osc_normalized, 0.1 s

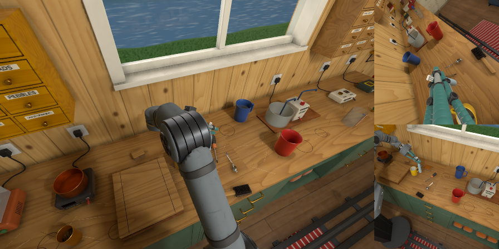R 496 401 286, 70 -42 -58, -50 -87 2, 11. Base. Camera 7 214 838, 58 39 -71, 56 -83 0

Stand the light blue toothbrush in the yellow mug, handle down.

[-0.075, 0.125, -0.014, 0.001, -0.001, 0.035, 1.00, 0.000, 0.000, 0.000]
